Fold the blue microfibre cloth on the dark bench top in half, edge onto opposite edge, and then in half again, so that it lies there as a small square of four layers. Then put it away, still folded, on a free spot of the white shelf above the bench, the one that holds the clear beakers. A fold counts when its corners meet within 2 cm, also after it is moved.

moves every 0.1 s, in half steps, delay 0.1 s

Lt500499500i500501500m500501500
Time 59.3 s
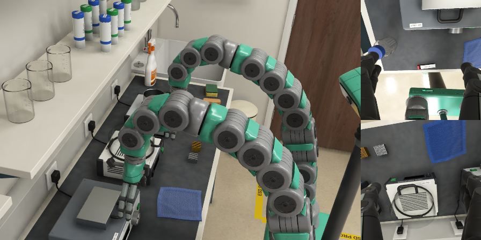C533 R513725591500600500473500404126t500425646i512574647m488574647e573648573 L483724488500600500527500596126t500575645i512426647m488426647e544648472

R502502500t500506500i500494500m500494500 L502504508t500494500i500506500m500506500
R506508499500498500500t500512500i500489500m500489500 L504508520500498500500t500488500i500512500m500512500
R512514500500494500500i500489500m500489500 L509516535500494500500t500488500i500512500m500512500
R518520499500492500500t500510499i500490499m500490499 L512524551500492500500t500490500i500511500m500511500
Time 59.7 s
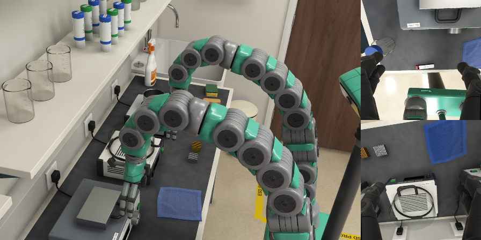C533 R514726590500600500475500403111t500435646i512564647m488564647e574648573 L484726492500600500525500597110t500565646i512437647m488437647e544649475

R522526498500492500500t500507500i500489500m500489500 L514528562500490500500t500493500i500511500m500511500
R528532497500490500500t500506500i500489500m500489500 L516532570500488500500t500495500i500511500m500511500
R532534496500488500500t500505500i500488500m500488500 L519534574500488500500t500495500i500511500m500511500
R532538496500488500500t500506500i500489500m500489500 L519536574500490500500t500494500i500511500m500511500
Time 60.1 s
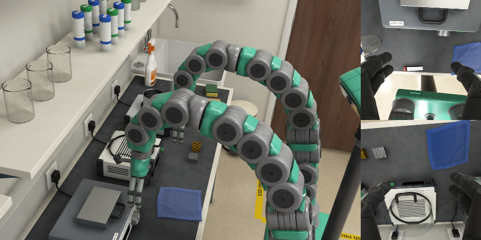C533 R520733590500600500482500402091t500443646i512551647m488551647e579649573 L488733507500600499517501598090t500557646i512449647m488449647e546652485

R533540493500488500500t500507500i500489500m500489500 L516536572502490500500t500493500i500511500m500511500
R533540493500486500500t500508500i500488500m500488500 L517536574502488500500t500492500i500511500m500511500
R531540492500488500500t500509500i500488500m500488500 L519536574502488500500t500491500i500512500m500512500
R526542489500490500500t500509500i500488500m500488500 L520536573500490500500t500491500i500512500m500512500
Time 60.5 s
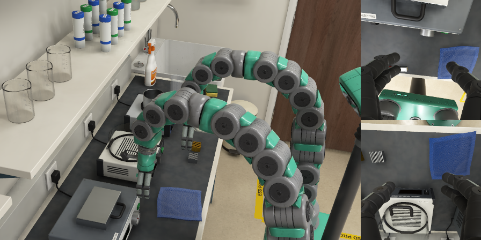C533 R527742588500600500491500400069t500452646i512538647m488538647e584650572 L491741522500600500509500600069t500548646i512462647m488462647e546656496

R522546486498492500500t500509500i500495500m500495500 L520536571500492500500t500491500i500505500m500505500
R519542484496494503500t500509500i500495500m500495500 L522534569500494500500t500491500i500505500m500505500
R517542482497496505500t500511500 L521534567500496500500t500489500
R513540481497496505500t500503499i500496499m500496499 L521534565498498500500t500497499i500504499m500504499
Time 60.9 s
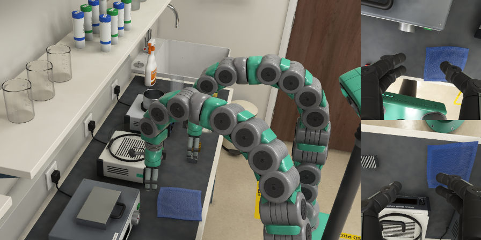C533 R531751585498600499496499400051t500463646i512531647m488531647e587652573 L496748538501600499504501600051t500537646i512469647m488469647e547661507

R512542479496496503500t500514497i500487497m500487497 L521534565498498500500t500486497i500513497m500513497
R512542479496498503500t500504500i500499500m500499500 L521534565498498500500t500496500i500501500m500501500
R510540480497498505500t500508499i500496499m500496499 L521534565500498500500t500491498i500505499m500505499
R508542480495496505500t500499501i500506501m500506501 L521534565500498500500t500501501i500494501m500494501
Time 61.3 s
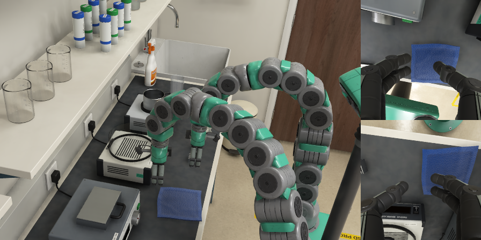C533 R533760581495600496498496400037t500471645i512525646m488525646e588655573 L500756552501600497503503600036t500529645i512475646m488475646e548668518

R509540482i500504501m500504501 L521534565498496500500
R506536487497498505500 L523536565t500503501
R508536490 L522540561498498498500
R508534490e491514496 L519538557498498498500
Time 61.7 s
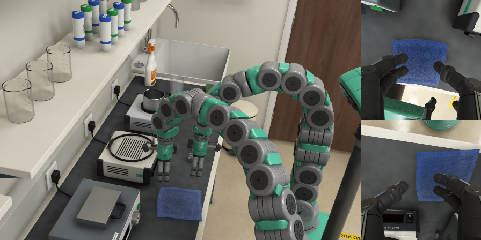C533 R535769577493600494500494400041t500471645i512529647m488529647e588658574 L505764565501600494501506600041t500530645i512471646m488471646e548675528

R503532493e487514494 L516536552
R501530496e485514499 L514538542500498500500
R502530498 L512542530
R500530498 L508544519
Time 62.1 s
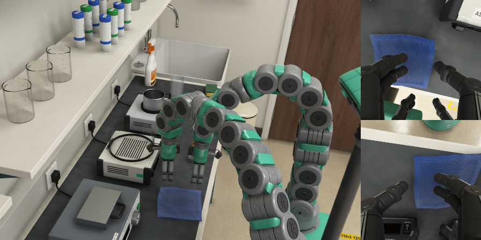C533 R535776576493600494500494400041t500471645i512529647m488529647e584661573 L508772575502600493500507600042t500530645i512471646m488471646e547682535

R500526500 L503542507
R502520500 L500538502
R502512500 L500526500
R500506500
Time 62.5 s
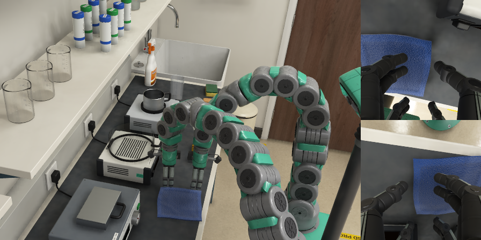C533 R535780576493600494500494400041t500471645i512529647m488529647e582664574 L509780576502600493500507600042t500530645i512471646m488471646e546686537

hold
hold
R500502500 L500504500
R499516496500504500500 L500518500500504500500
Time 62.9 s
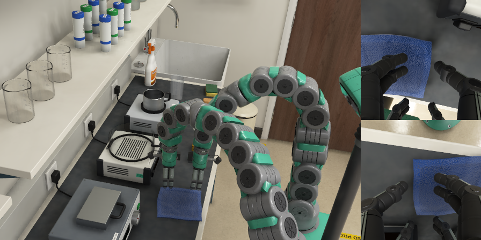C533 R535781576493600494500494400041t500471645i512529647m488529647e582664574 L509781576502600494500506600042t500530645i512471646m488471646e547686537

R501532494500506500500 L500534502500508500500
R501540496500506500500 L500540502
R502538498 L500538502
R500530500 L502530500
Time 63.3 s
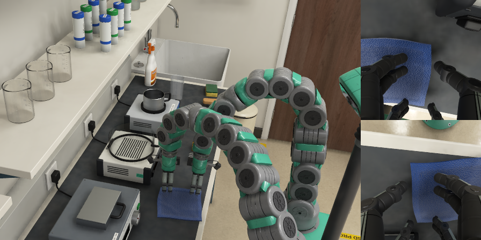C533 R535788575493600494497494400041t500471645i512529647m488529647e578668574 L509788576502600494503506600042t500530645i512471646m488471646e546690539

R500522500 L502522500
R502512500 L500510500
L500506498
Rt500499501
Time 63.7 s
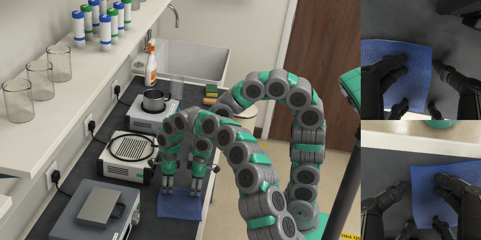C533 R535790575493600494497494400041t500471645i512529647m488529647e577669575 L509790576501600494503506600041t500529645i512471646m488471646e546691539

Lt500501501
Rt500501501i500497500m500497500 Lt500499500i500502500m500502500
R501506496t500504500i500495500m500495500 L499506496t500496500i500504500m500504500
R501506494t500505500i500495500m500495500 L499506494
R501506494496498501500i500495500m500495500 L498504492496500499500i500504500m500504500
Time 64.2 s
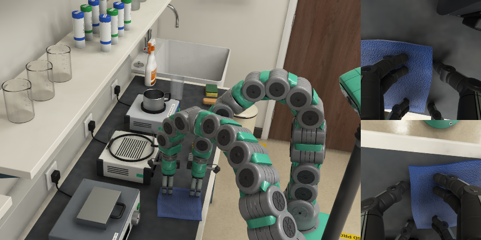C533 R535790575493600495496495400036t500472645i512526647m488525647e576669574 L509790576501600494503506600037t500528645i512473646m488474646e546691539

R502506491t500505500i500495500m500495500 L500504492t500496500i500504500m500504500
R502506491496500499500t500505500i500495500m500495500 L500506492496500501500t500496500i500504500m500504500
R502506491496500499500i500495500m500495500 L500506492496500501500i500504500m500504500
R503506493494500499500t500504500i500495500m500495500 L498506492494500499500t500496500i500504500m500504500
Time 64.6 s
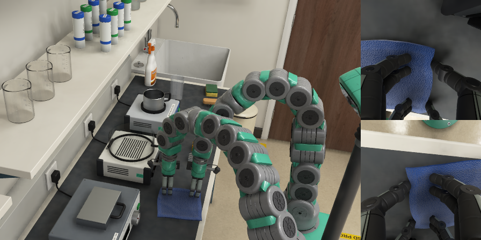C533 R535790574492599493497492400026t500477645i512520646m488520647e577669575 L509790575501600493504507600029t500525645i512478646m488478646e546691539

R503506493t500504500i500495500m500495500 L498506492i500504501m500504501
R502506491494500499500t500504500i500495500m500495500 L500506492494500499500t500497501i500504501m500504501
R502506491494500499500t500504500i500495500m500494500 L500506490494500499500t500497501i500504500m500505500
R500506492494500499500t500504501i500496501m500495500 L500506490492500500500t500497501i500505500m500506500
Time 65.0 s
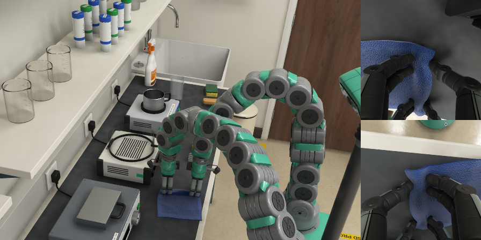C533 R535790572493599490497489401016t500481645i512514646m488514647e577670577 L509790574501599490504510599022t500522645i512483647m488482647e546692540

R500506492494500499500i500496500m500494500 L500506490492500500500t500496501i500506500m500506500
R502506491494500501500t500503501i500495500m500494500 L500506490t500496500m500505500
R502506491t500504501i500495500m500494500 L500506490t500495500i500505500m500506500
R502506491t500504500i500495500m500494499 L500506492t500495500i500506500m500506500
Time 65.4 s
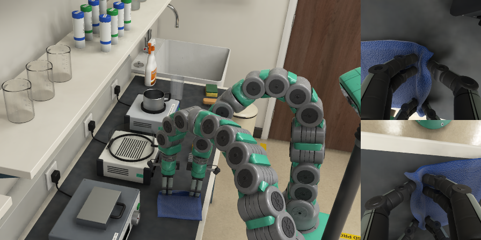C533 R535790571492599487497487401006t500485645i512509646m488508647e577670579 L509790572501599487504513599012t500517645i512488647m488489647e546692540

R502504491t500504500i500495500m500494499 L500506492i500505500m500506500
Rt500505500i500495500m500494499 Lt500496501i500505500m500506500
Ri500495500m500494500 Lt500496500i500506499m500506499
Rt500501500i500494500 Lt500495500i500506500m500507499
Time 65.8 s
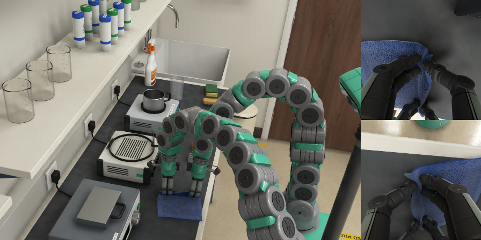C533 R535790570492599487497487401002t500486646i512506647m488505648e578670578 L509790571501599487504513599002t500513646i512493647m488494648e546692540

Rt500509496i500494497m500493496 Lt500495500i500506500
Rt500522490i500484492m500483491 Lt500499500i500504500m500503499
Rt500532481i500476486m500476485 Lt500486493i500512494m500513494
R502506500t500534479i500475485m500474484 Lt500474485i500521488m500522488
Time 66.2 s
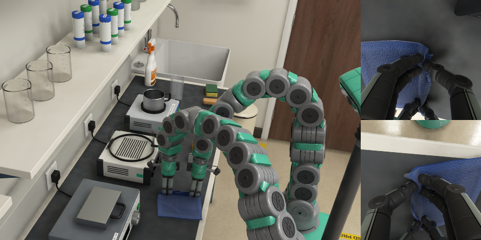C533 R535790570492599487497486401000t500488646i512504647m488503647e577670578 L509790571501599487504513599000t500512646i512496648m488495648e546692540

L500506498t500467479i500526484m500528484
Rt500532480 Lt500468480m500527484
Le494494503
hold
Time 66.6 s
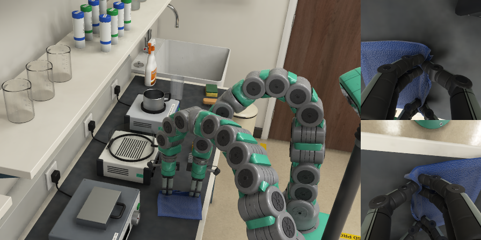C533 R535790570492599486497486401000t500488645i512504647m488503647e577670579 L508790571501599486504514599000t500510645i512498646m488497647e546691540

hold
R502496498 L499496496e495488497
R501480496502500498500 L498482492502500500500
R502468489504500499500 L500468490
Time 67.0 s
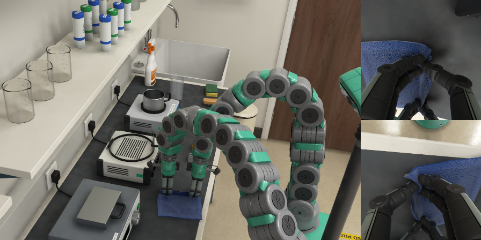C533 R535788570493599487497487401000t500488645i512503647m488503647e578669578 L509789571502599487504513599000t500510645i512498646m488497647e545689539

R499460482506500501500 L497458486504500501500
R497462474 L496460478504500501500
R498466470504500499500 L497464472504500501500
R497472464506500499500 L495472466504500499500
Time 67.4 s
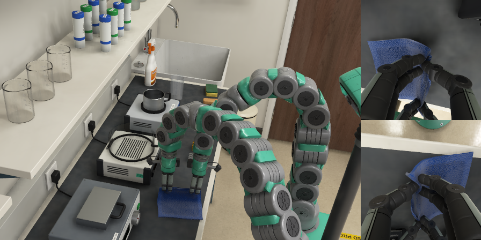C533 R535781565492599490497490401000t500488645i512503647m488503647e582664570 L508781566501600490504510599000t500510645i512498646m488497647e547682533

R496478460506500499500e505486442 L495478462506500499500
R496488468 L496488470
R499496486
hold
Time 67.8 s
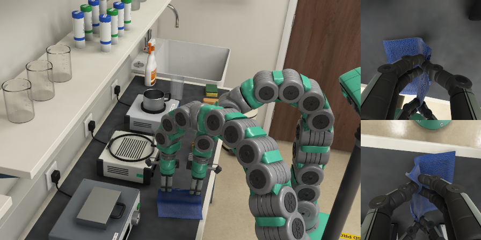C533 R534778558493600493497493400000t500488645i512503646m488503647e582662561 L508778561502600493504507600000t500510645i512498646m488497647e547677528

L500500500
hold
R500502490502498500500 L499502486502498500500e495492487
R501508471506496501500 L498506468504496501500e494486471
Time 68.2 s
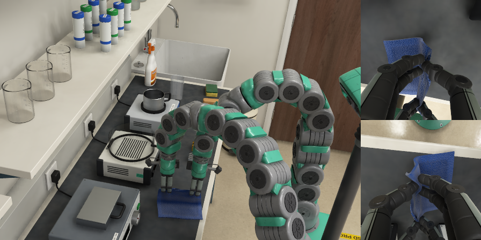C533 R534778558493600493497493400000t500488645i512503646m488503647e582662561 L508778560502600494504506600000t500510645i512498646m488497647e547677527

R500518459506496501500 L498516458506494501500e497490466
R499526462506496501500 L497526462506494501500e494498471
R496532470506496499500 L498536468506494499500
R498536480506496499500 L498538480506496499500
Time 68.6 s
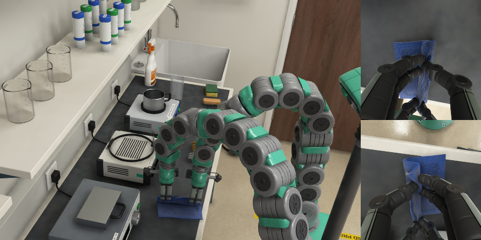C533 R534783550493600498501498400000t500488645i512503646m488502647e579665551 L507783552502600498499502600000t500510645i512498646m488497647e545676520

R500528490m500475485 L498528490
L499514496500500502500
hold
L500500500
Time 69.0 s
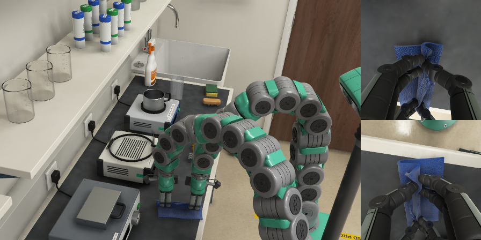C533 R534786549493600499502500400000t500488645i512503646m488502647e577667549 L507787551502600500499500600000t500510645i512498646m488497647e545677519

Lt500470481
Rt500527484i500481488m500480488 Lt500475485i500518489m500521488
Rt500509494i500499496m500499496 Lt500493495i500500497m500501496
Rt500489499i500519500m500520500 Lt500513500i500480500m500481499
Rt500482500i500524500m500523500 Lt500520501i500477501m500475500
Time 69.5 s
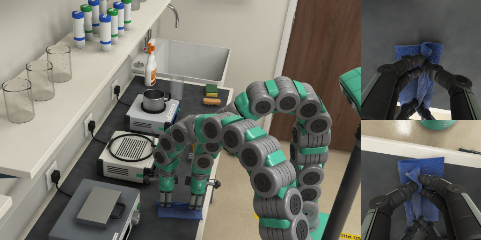C533 R534787549493600499502500400000t500489644i512505646m488504646e577667549 L507787550502600500499500600000t500510644i512496646m488495646e545677519

Rt500479501i500526501m500526500 Lt500523502i500474501m500474500
Rt500488501i500514500m500515500 Lt500513501i500486500m500486500
Rt500496500i500505500m500506500 Lt500504500i500494500m500495500
Lt500499500
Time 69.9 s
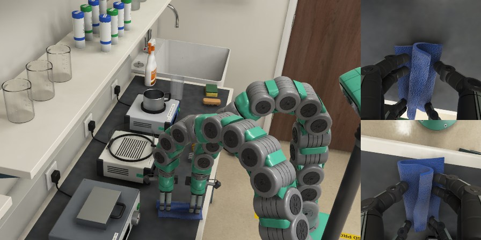C533 R534787549493600499502500400043t500469645i512530646m488529646e577667549 L507787550501600500499500600043t500531645i512471646m488471646e545677519

Lm500501500
Lm500501500
R500500498 L500500498
R499500496
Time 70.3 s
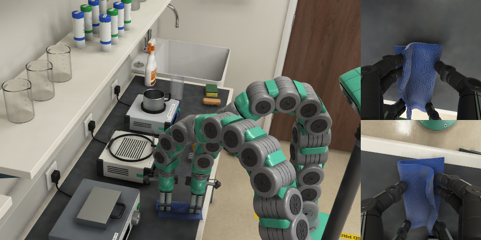C533 R534787549493600499502500400042t500470645i512529646m488529646e577667549 L507787550501600500499500600041t500530645i512471647m488471646e545677519

R499500496t500501501 L499500496
R501500494 L501500494
R500500492 L500500492
R500500492 L500500492
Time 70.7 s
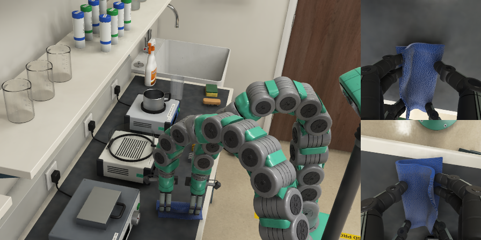C533 R534787548493600500501500400041t500470646i512529646m488529646e577667548 L507787549501600500499500600041t500530645i512471647m488471646e545677519

R500500490 L500500490
R500500488 L500500490
R499498486 L499496486
R500494480 L500492480
